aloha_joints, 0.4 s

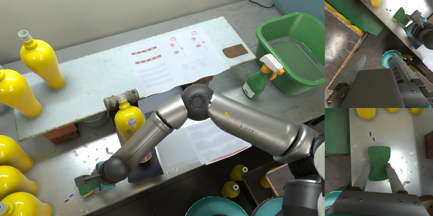R joints 95 11 -122 77 -103 41 41, 544 31 22, 43 19 -88, 59 -80 11, 44. L joints 113 45 -91 91 -73 104 -131, 421 188 275, 0 0 -100, 0 -100 0, 80. Torso joints 151. Camera 301 73 814, 16 -44 -88, -92 -38 3
[1.967, 0.782, -1.594, 1.596, -1.278, 1.817, -2.292, 1.00, 1.650, 0.185, -2.135, 1.348, -1.806, 0.714, 0.713, 0.56, 0.151]

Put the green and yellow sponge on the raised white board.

[1.967, 0.780, -1.594, 1.594, -1.278, 1.818, -2.293, 1.00, 1.665, 0.262, -2.157, 1.404, -1.810, 0.688, 0.691, 0.53, 0.150]
